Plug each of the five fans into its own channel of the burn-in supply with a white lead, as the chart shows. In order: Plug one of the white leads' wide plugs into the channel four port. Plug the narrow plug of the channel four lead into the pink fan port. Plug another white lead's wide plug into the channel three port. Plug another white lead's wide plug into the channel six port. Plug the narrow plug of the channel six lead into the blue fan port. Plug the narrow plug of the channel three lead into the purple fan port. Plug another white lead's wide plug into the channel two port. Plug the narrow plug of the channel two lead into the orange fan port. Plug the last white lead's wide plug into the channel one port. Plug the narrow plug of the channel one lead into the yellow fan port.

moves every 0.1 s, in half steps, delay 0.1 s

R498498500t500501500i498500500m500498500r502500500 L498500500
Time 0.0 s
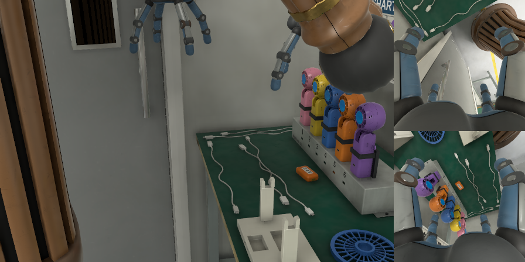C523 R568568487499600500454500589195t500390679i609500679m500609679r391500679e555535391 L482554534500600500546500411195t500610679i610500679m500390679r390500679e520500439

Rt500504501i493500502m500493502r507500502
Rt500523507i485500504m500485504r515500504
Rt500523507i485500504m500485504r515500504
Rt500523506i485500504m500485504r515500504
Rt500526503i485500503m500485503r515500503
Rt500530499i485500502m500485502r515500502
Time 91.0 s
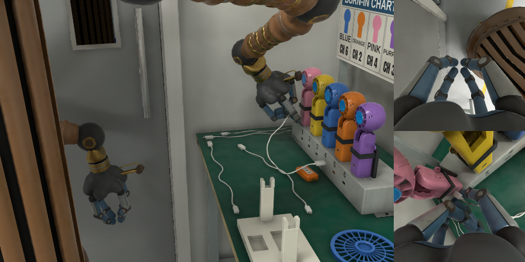C523 R578624568560580508421560490000t500535615i515500678m500493640r484500678e560521472 L432683519513599509582494443015t500518679i518500678m500482679r483500678e328575493

Rt500499506i506500501r495500501
Rt500499507i504500501
hold
hold
hold
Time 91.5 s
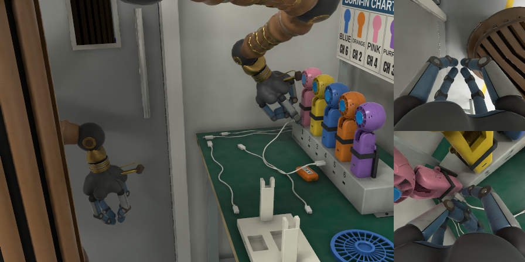C523 R578624568560580508421560489000t500535615i522500679m500493639r478500679e560521472 L432683519513599509582494443015t500518679i518500678m500482679r483500678e328575493

Rt500499505
hold
hold
hold
Rt500499506
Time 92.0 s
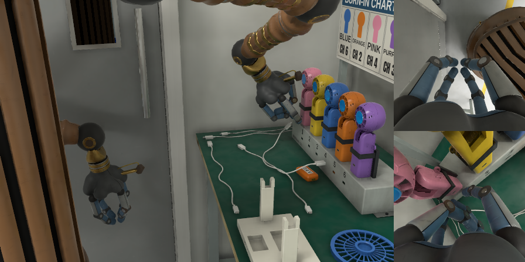C523 R578624568560580508421560489000t500535615i522500679m500493640r478500679e560521472 L432683519513599509582494443015t500518679i518500678m500482679r483500678e328575493

Rt500499507
hold
hold
hold
R487500495t500499505
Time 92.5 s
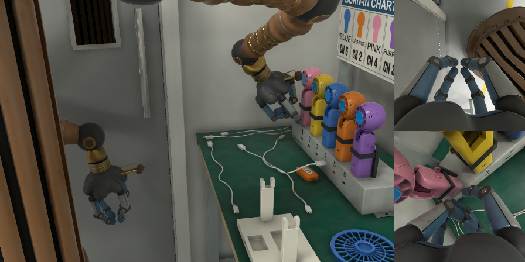C523 R578624568560580508421560489000t500535615i522500679m500493640r478500679e560521472 L432683519513599509582494443015t500518679i518500678m500482679r483500678e328575493

R475502495
R470504497
R472508497500500502500
R472514497500498502500t500499506
R474520499500496500500t500499507e485510512
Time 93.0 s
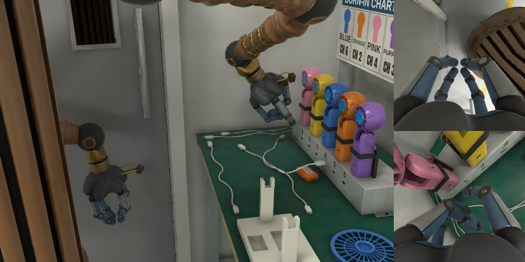C523 R572626568559580508421560489000t500535615i522500679m500493640r478500679e559523473 L432683519513599509582494443015t500518679i518500678m500482679r483500678e328575493

R474528501500494500500e483512512
R476534501500494502500
R478536500500494502500
R480534498500494502500t500499505
R484528498500494502500
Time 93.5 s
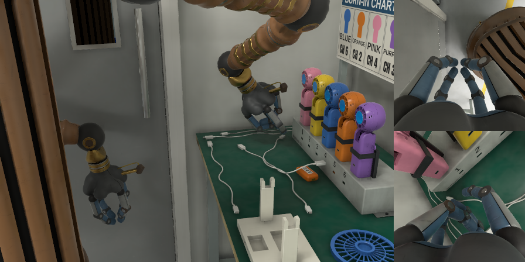C523 R565634568558581510421559485000t500535615i522500679m500493640r478500679e556527475 L432683519513599509582494443015t500518679i518500678m500482679r483500678e328574493

R488524497
R488524497500496500500
R488524497t500499506
R488522497t500499507
R487520495502496500500
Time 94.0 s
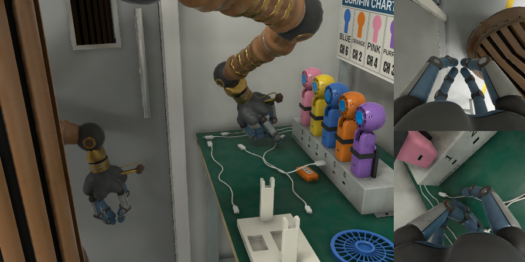C523 R562642568557581512421559482000t500535615i522500679m500493639r478500679e553532476 L432683519513599509582494443015t500518679i518500678m500482679r483500678e328574493

R494512497
hold
Rt500499505
Rm500494490
R498494498
R498482502500498500500e501486506
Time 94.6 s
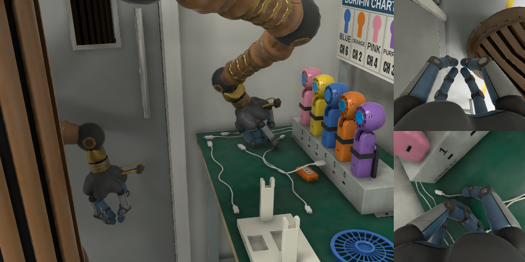C523 R560645568557581514421559481000t500535615i522500679m500493640r478500679e552534476 L432683519513599509582494443015t500518679i518500678m500482679r483500678e328574493

R501472506500496500500t500499506e506478501
R503478506500488500500t500499507m500494490e512482497
R506488503500480500500
R506494503500474500500
R508496503500470500500
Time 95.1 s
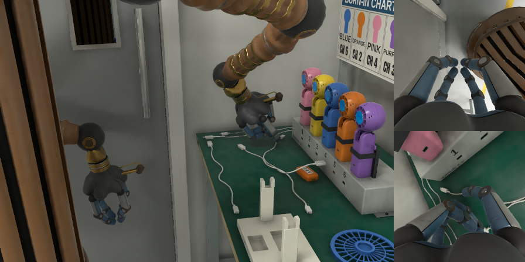C523 R560641570556581519424559474000t500535615i522500679m500493639r478500679e555529475 L432683519513599509582494443015t500518679i518500678m500482679r483500678e328575493

R507496505500468500500t500499505
R509494505500468502500
R509496505500466502500
R511496507502466500500e524482479
R509494507502470500500t500499506
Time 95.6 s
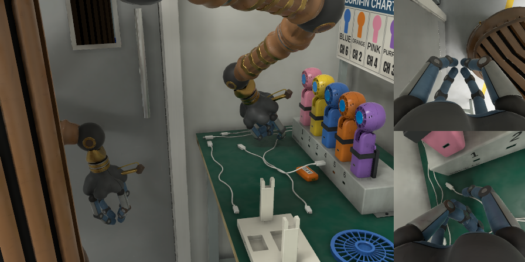C523 R563640573548581534435558452000t500535615i522500679m500493640r478500679e563526469 L432683519513599509582494443015t500518679i518500678m500482679r483500678e328575493

R509494505500474502500t500499507
R504498502500478502500
R504496500500484500500
R502496500500492500500
Rt500499505m500494490
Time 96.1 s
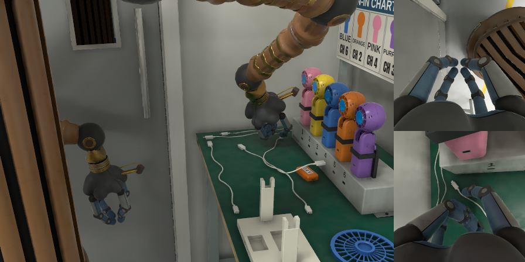C523 R564640575539581544448558438000t500535615i522500679m500493640r478500679e567522465 L432683519513599509582494443015t500518679i518500678m500482679r483500678e328574493

R500498498
hold
Ri494500500r506500500
Rt500499506
Rt500499507i494500500r506500500
Ri494500499r506500499
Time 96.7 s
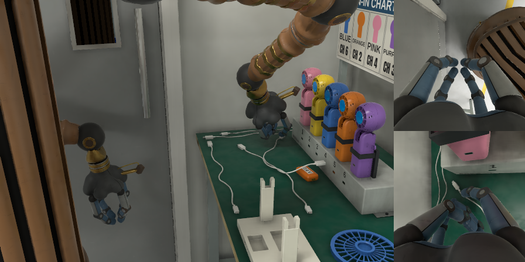C523 R564640575538581544448558438000t500535615i518500679m500493639r482500679e567522464 L432683519513599509582494443015t500518679i518500678m500482679r483500678e328574493

Ri495500500r505500500
hold
Rt500499505
Rt500498505
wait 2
Rt500499506
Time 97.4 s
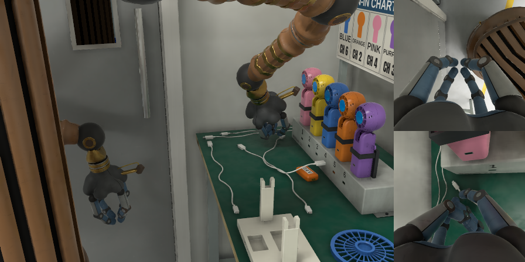C523 R564640575538581544448558438000t500535614i512500679m500493639r488500679e567522464 L432683519513599509582494443015t500518679i518500678m500482679r483500678e328574493

Rt500499507m500494490
hold
R500500498t500499507
R504510502502498500500
R509520507t500499505
R511522509500498500500m500494490
R509520507
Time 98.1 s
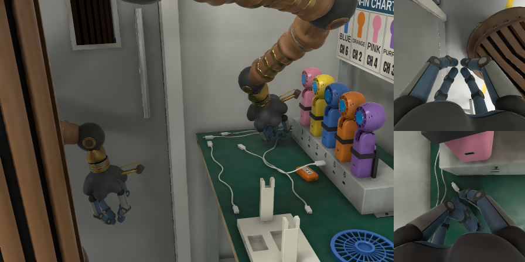C523 R566643577538581545449559437000t500535615i512500679m500493640r488500679e566524465 L432683519513599509582494443015t500518679i518500678m500482679r483500678e328574493

R507514507
R507510507t500499506
R507504507t500499507m500494490
R507504505r499501500
R504504504i502501501r498502501
